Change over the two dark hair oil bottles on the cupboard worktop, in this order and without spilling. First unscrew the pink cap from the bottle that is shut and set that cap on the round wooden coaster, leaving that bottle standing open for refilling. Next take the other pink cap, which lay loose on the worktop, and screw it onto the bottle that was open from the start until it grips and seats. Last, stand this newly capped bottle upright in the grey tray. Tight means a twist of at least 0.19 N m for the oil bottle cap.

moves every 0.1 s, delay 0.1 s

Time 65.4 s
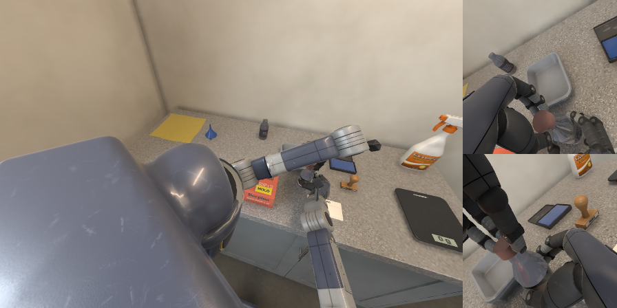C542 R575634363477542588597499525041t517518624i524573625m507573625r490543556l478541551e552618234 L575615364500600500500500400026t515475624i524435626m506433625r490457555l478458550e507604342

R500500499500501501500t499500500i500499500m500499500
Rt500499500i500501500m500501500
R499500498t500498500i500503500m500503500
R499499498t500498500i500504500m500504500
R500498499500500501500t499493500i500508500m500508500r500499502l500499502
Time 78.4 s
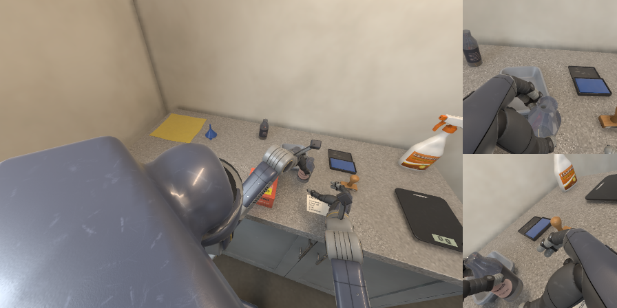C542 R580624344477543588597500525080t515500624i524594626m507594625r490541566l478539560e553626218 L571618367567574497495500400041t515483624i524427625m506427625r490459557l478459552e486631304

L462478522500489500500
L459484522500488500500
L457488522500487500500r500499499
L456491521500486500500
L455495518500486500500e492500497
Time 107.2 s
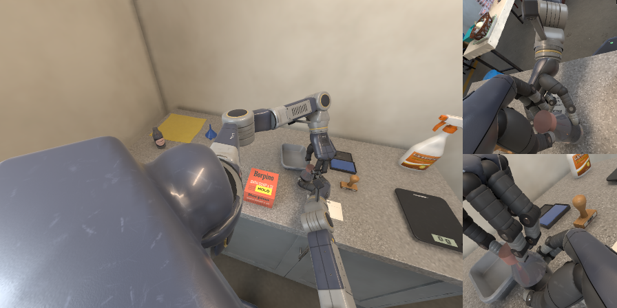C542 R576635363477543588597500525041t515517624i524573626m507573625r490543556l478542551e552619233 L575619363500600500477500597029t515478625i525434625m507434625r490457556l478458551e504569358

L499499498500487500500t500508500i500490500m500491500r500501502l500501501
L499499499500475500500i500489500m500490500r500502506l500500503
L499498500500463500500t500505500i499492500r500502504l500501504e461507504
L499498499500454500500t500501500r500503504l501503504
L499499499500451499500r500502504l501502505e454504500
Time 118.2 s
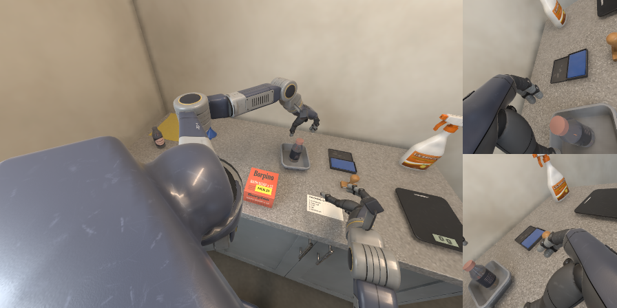C542 R583611331478543588597501524080t515499624i524594625m507594626r490540566l479539560e553628212 L573602400510598514404514474079t515500624i523407625m506406625r490459563l478461557e472559359

L489480481515493485500r500500502
L491485482513494488500r500500501
L494489487509495491500
L496493492505497494500
L498496496503499497500
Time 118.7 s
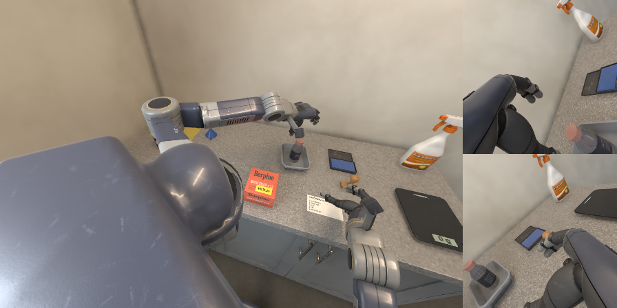C542 R583612331478543588597501524080t515499624i524594625m507594626r490540566l479539560e554628212 L569593393529588539414542469081t514501625i523406625m506406625r490460566l478461559e454559353

hold
hold
hold
hold
hold
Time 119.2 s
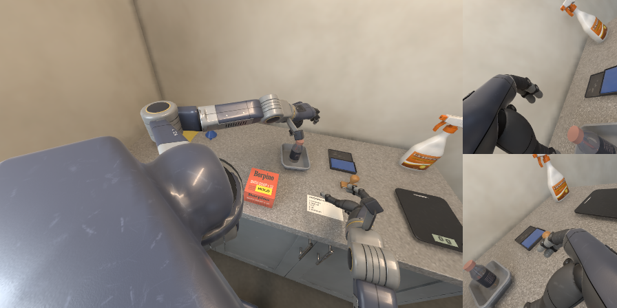C542 R583612331478543588597501524080t515499624i524594625m507594626r490540566l479539560e554628212 L568593392530587540415543470081t514501625i523406625m506406625r490460566l478461559e453561352

hold
hold
hold
hold
hold
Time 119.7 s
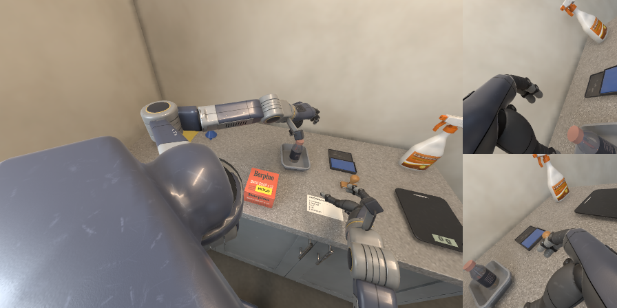C542 R583612331478543588597501524080t515499624i524594625m507594626r490540566l479539560e554628212 L568593392530587540415543470081t514501625i523406625m506406625r490460566l478461559e453561352

done
